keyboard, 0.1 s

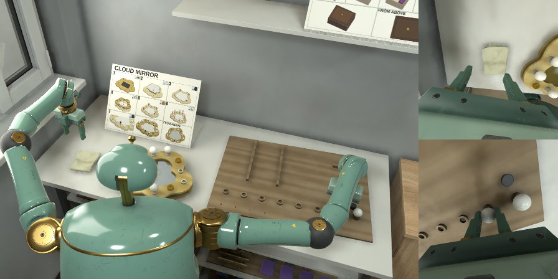R 498 1123 946, 0 100 -1, 91 0 -41, 30. L -518 1022 1226, 1 100 0, 92 0 -40, 70. Base. Camera 1163, 1 65 76, 100 -2 0

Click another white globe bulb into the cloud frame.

R> r2 w1 x6
